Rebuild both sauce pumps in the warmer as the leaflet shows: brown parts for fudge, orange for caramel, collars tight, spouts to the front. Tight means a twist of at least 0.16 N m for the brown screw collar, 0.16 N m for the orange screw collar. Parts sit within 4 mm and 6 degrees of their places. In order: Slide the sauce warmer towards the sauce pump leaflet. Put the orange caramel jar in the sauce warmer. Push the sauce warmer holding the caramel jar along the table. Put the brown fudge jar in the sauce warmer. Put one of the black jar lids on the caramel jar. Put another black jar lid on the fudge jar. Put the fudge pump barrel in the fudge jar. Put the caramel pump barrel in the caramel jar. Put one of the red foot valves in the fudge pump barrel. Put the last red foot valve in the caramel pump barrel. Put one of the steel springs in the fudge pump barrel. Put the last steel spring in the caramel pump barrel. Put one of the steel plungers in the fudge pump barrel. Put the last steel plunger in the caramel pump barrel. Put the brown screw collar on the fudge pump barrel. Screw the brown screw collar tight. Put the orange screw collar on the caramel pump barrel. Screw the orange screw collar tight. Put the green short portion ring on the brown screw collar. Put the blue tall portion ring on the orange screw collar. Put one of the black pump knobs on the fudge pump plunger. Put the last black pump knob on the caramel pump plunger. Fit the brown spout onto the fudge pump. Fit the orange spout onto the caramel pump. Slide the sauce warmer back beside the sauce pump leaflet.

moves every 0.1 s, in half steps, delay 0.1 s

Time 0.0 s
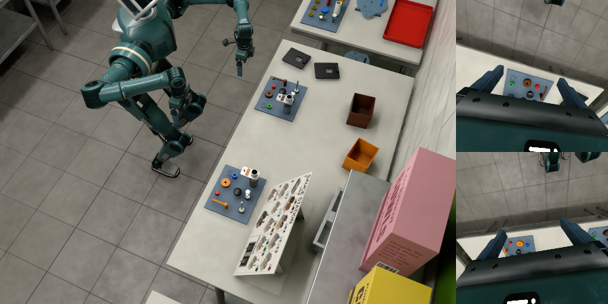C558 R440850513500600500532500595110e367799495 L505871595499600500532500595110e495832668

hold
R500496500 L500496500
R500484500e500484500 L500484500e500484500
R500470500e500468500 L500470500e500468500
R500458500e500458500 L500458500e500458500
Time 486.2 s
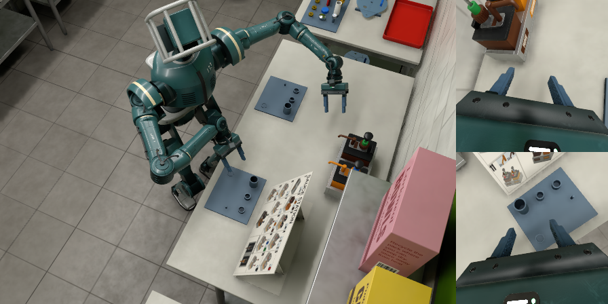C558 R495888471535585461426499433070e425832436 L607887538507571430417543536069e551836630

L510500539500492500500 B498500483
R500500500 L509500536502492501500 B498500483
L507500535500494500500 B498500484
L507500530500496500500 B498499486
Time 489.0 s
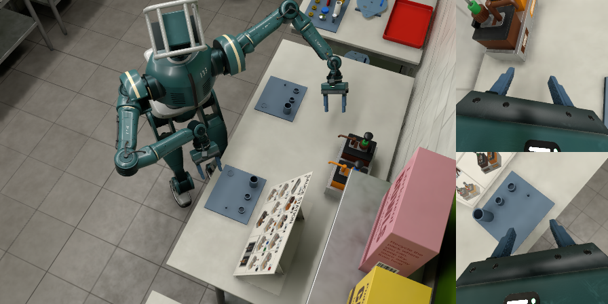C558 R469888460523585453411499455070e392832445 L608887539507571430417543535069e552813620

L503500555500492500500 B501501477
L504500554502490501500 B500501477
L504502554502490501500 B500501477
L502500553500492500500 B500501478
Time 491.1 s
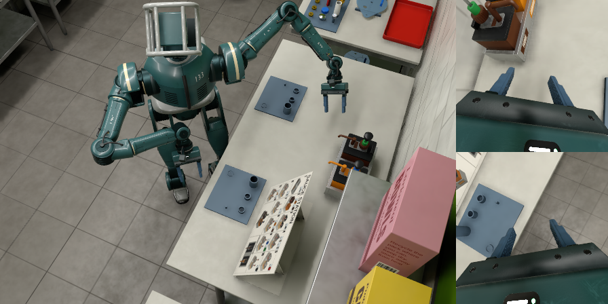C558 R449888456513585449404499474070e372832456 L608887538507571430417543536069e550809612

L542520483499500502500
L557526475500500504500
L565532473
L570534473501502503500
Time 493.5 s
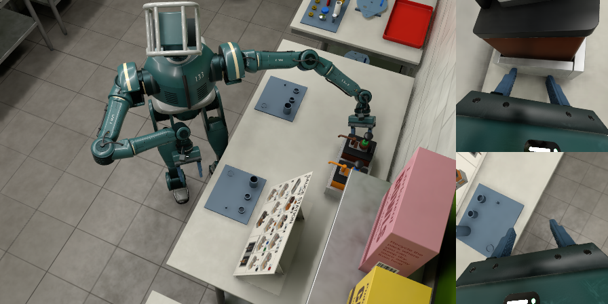C558 R449888456513585449404499473070e372832456 L637908509503572431416539537059e572837572

L489500474
L488500471
L486500466
L483500462
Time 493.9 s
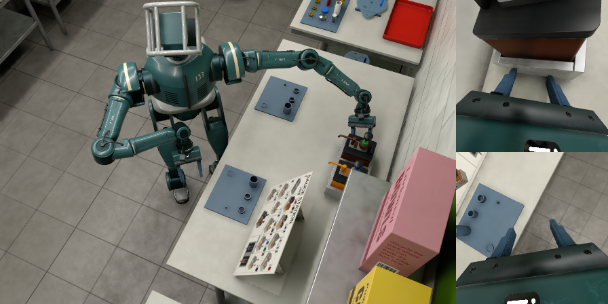C558 R449888456513585449404499473070e372832456 L638908509504573431416540537059e572837572

L481500457
L479500453
L476500450
L474500444
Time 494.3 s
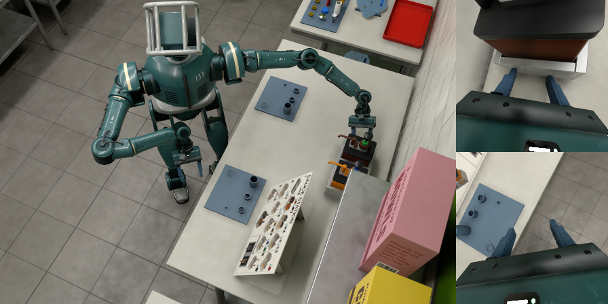C558 R449888456513585449404499473070e372832456 L638908509505574433416540537059e572837572

L472500441
L469500437
L468498435
L467500432
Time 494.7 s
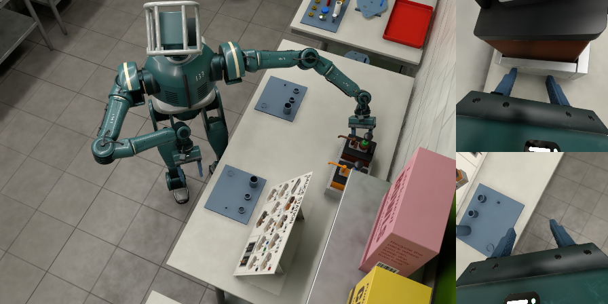C558 R449888456513585449404499473070e372832456 L638908507506574433416540537059e572836572

L467500432
L466500431
L464500430
L466500431
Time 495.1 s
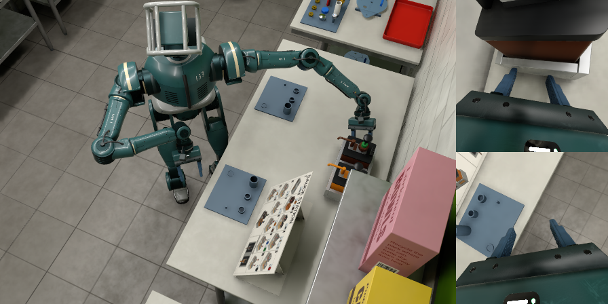C558 R449888456513585449404499474070e372832456 L637908504506574433416540537059e572837571

L473500448493504505500
L477498457
L477498457
L476500454
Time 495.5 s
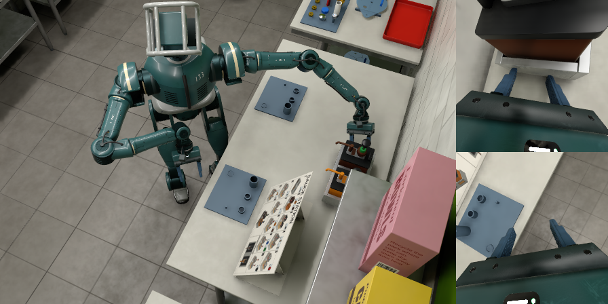C558 R449888456513585449404499474070e372832456 L635908500505573432416539537059e572837570

L475500452
L474500446
hold
hold
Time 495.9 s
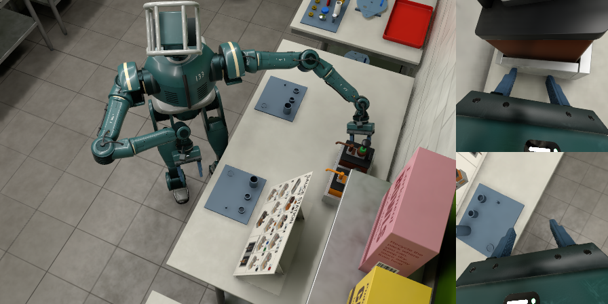C558 R449888456513585449404499473070e372832456 L635908500505574433416540537059e572837570

hold
hold
L473498448
L470498444
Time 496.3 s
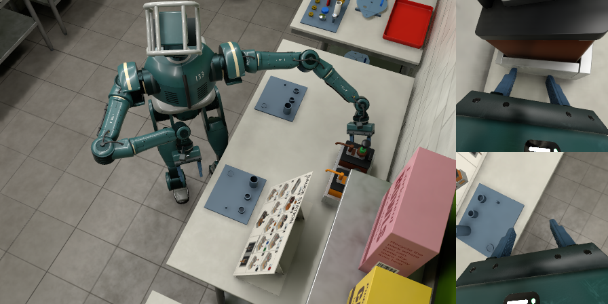C558 R449888456513585449404499473070e372832456 L635908499505574433416540537059e572837570

L467498441
L466498438
L467498436
L466500434
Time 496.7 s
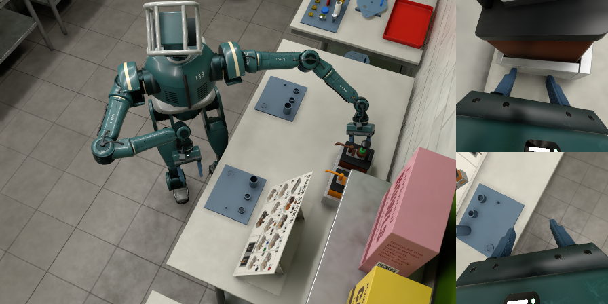C558 R449888456513585449404499473070e372832456 L634908498506574433416540537059e572837570

L466498435
L464498434
L466498435
L466498435
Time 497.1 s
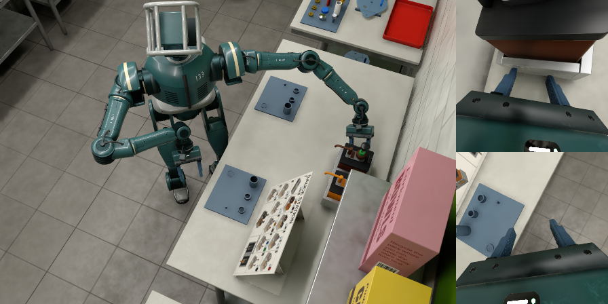C558 R449888456513585449404499473070e372832456 L634908495506574433416540537059e572837569

L465498433
L465498433
L463498432
L462498434
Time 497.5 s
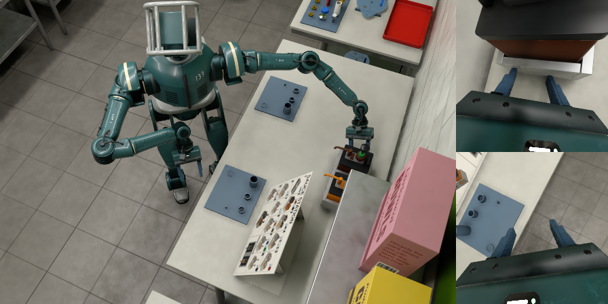C558 R449888456513585449404499473070e372832456 L633908493506574433416540537059e572837568

L461496431
L461496431
L462496429
L462498429
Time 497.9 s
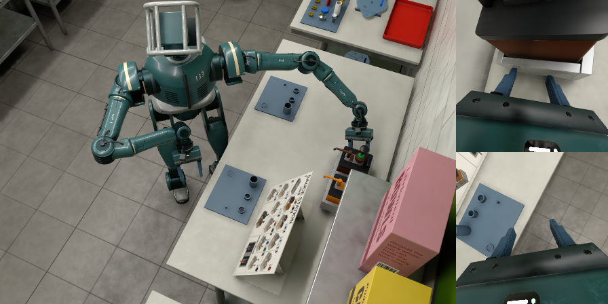C558 R449888456513585449404499473070e372832456 L632908491506574433416540537059e572837567

L469498446
L475498460
L475498460
L475500456
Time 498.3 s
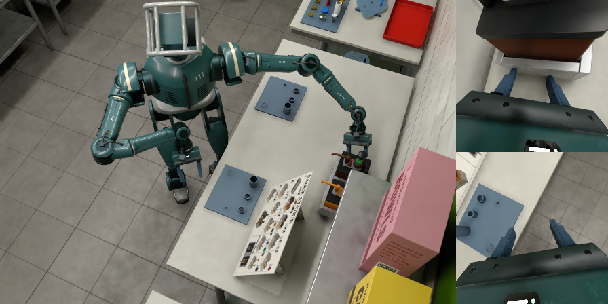C558 R449888456513585449404499474070e372832456 L629908486504573432416540537059e572838565

L474500453
L473498451
L471498447
L468498443
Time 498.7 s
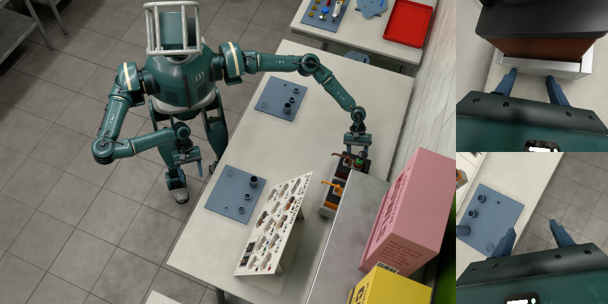C558 R449888456513585449404499473070e372832456 L630909486505574433416540537059e572838565

L465498440
L465498437
L465498437
L463496436
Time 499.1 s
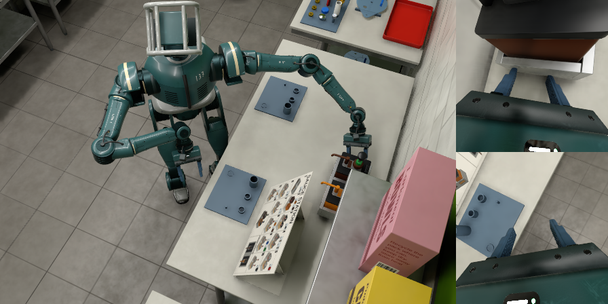C558 R449888456513585449404499473070e372832456 L629909484506574433416540537059e572838564

L461496435
L462496434
L459496430
L459496430
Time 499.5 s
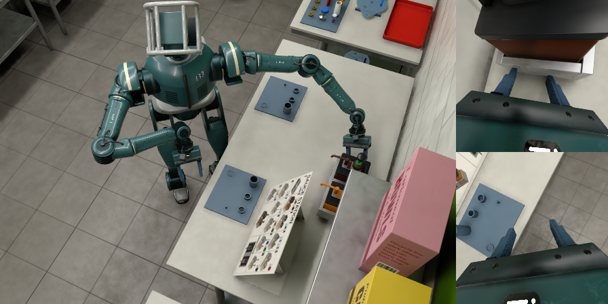C558 R449888456513585449404499473070e372832456 L629909483506574433416540537059e572838563

L459494430
L459494430
L459496430
L459496430
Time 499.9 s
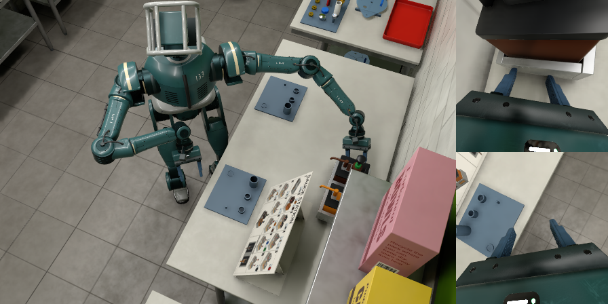C558 R449888456513585449404499473070e372832456 L628909480506574433416540537059e572838562

L460496433
L472498450
L477498461
L477498461
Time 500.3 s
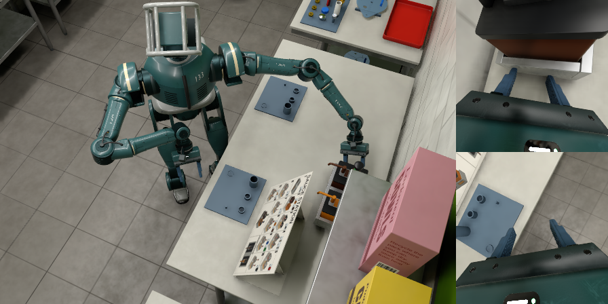C558 R449888456513585449404499474070e372832456 L624909473504573432416539537059e572839559

L474498458
L473498455
L472498450
L471496447
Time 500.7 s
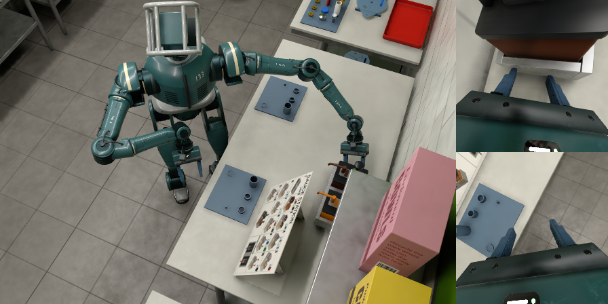C558 R449888456513585449404499473070e372832456 L624909473505574432416540537059e572839559

L468496443
L465496442
L466496443
hold
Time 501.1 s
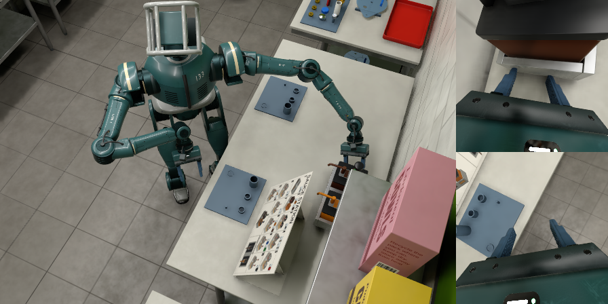C558 R449888456513585449404499473070e372832456 L624909472505574433416540537059e572839558

hold
hold
hold
hold
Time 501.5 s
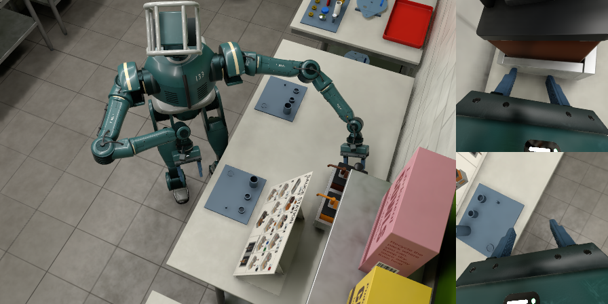C558 R449888456513585449404499474070e372832456 L624909471505574433416540537059e572839557

hold
hold
L468496452
L466496447
L465496444
